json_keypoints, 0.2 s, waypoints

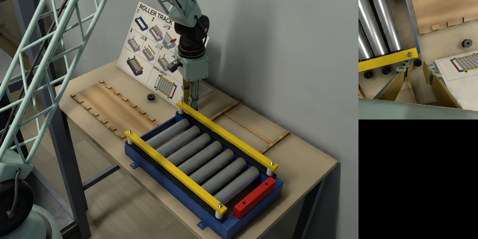R 774 122 57, 0 0 -100, 38 92 0, 37. Camera -42 -694 990, 52 55 -65, 73 -68 0
{"arm": {"points": [773.2, 122.2, 177.3, 762.8, 95.5, 57.3, 784.7, 148.4, 57.3]}}

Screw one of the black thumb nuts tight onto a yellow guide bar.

{"arm": {"points": [773.3, 120.8, 167.3, 763.1, 94.0, 47.3, 784.5, 147.0, 47.3]}}
